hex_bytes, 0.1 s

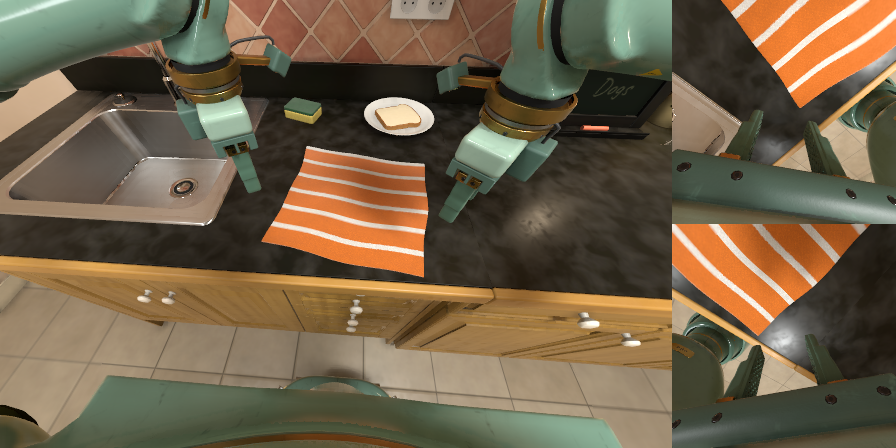R 177 251 218, 0 100 0, 71 0 71, 49. L -138 247 275, 0 100 0, 43 0 -90, 50. Camera 382, 0 82 58, 100 0 0

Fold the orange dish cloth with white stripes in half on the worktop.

7F77678CE8097FE6AEA2580486A8D78168069B6A17
